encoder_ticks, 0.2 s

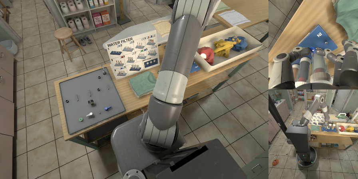R joints 41 44 -10 107 9 28 -111, 424 -419 86, 8 -9 -99, 75 67 0, 15, tips 0 -21 158, 30 100 174, 0 17 159, -30 100 174. Torso joints 902. Base. Head -26 60. Camera 0 127 894, 45 -22 -87, -44 -90 0
2517,2544,1939,3266,2152,2363,783,15,0,-21,158,30,100,174,0,17,159,-30,100,174,902,0,0,2048,1752,2730

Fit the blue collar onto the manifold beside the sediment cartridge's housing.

2578,2546,1984,3263,2124,2353,692,1,0,-17,156,30,100,173,0,14,157,-30,101,174,902,0,0,2048,1752,2730
